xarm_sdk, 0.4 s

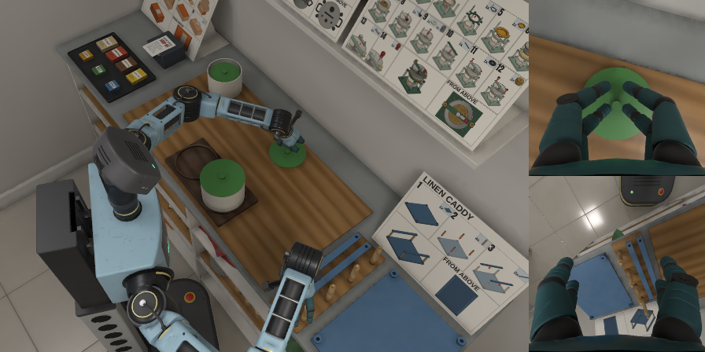R 420 -249 275, 0 0 -100, 0 100 0, 112, tips 19 -66 131, 19 66 131, -19 66 131, -19 -66 131. L 607 382 62, 31 26 -91, 63 -78 0, 15, tips 19 15 131, 19 -16 131, -19 -16 131, -19 16 131. Base. Camera 189 -650 1492, 17 53 -83, 97 -25 4
right.set_servo_cartesian([420.0, -249.1, 274.7, -179.9, -0.1, -180.0])
right.set_gripper_position(850)
right.move_thumb(18.6, -65.9, 131.1)
right.move_index(18.6, 65.7, 131.2)
right.move_middle(-18.6, 65.7, 131.2)
right.move_ring(-18.6, -65.7, 131.2)
left.set_servo_cartesian([607.2, 381.8, 61.8, -179.9, -24.0, 38.9])
left.set_gripper_position(112)
left.move_thumb(18.6, 15.3, 131.0)
left.move_index(18.6, -15.5, 131.4)
left.move_middle(-18.6, -15.6, 130.9)
left.move_ring(-18.6, 15.8, 131.0)
base.move(0.0, 0.0, 0.0)

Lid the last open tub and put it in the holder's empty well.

right.set_servo_cartesian([420.2, -249.3, 274.5, -179.9, -0.1, -180.0])
left.set_servo_cartesian([606.6, 381.9, 46.3, -179.9, -24.0, 38.9])
left.set_gripper_position(111)
left.move_thumb(18.6, 15.5, 131.1)
left.move_index(18.6, -15.6, 131.3)
left.move_middle(-18.6, -16.6, 131.0)
left.move_ring(-18.6, 15.7, 131.1)
base.move(-0.1, -0.1, 0.0)
